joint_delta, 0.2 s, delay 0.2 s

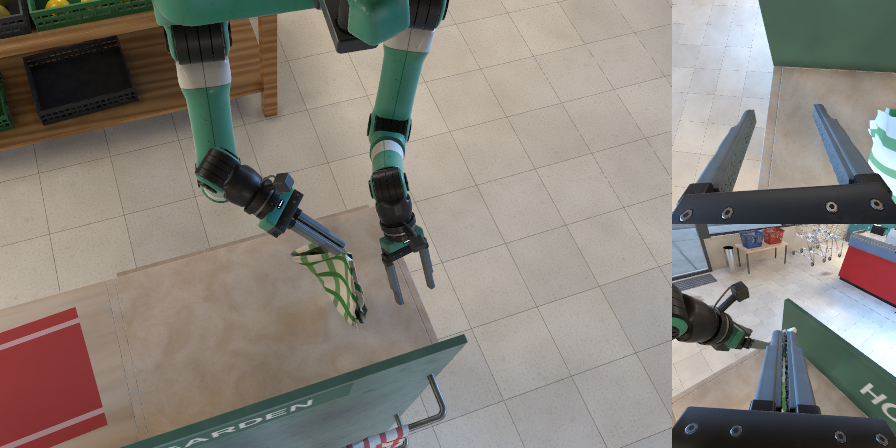R joints 4 15 143 -130 100 -18, 367 -40 1439, 57 72 -40, 78 -62 -1, 3. L joints -22 8 117 158 91 28, 418 128 1245, 62 15 -77, 24 -97 0, 64. Torso joints 621. Base. Camera 810 -250 2488, -41 19 -89, 27 96 8

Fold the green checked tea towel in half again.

R501500499501500499497 B500500500
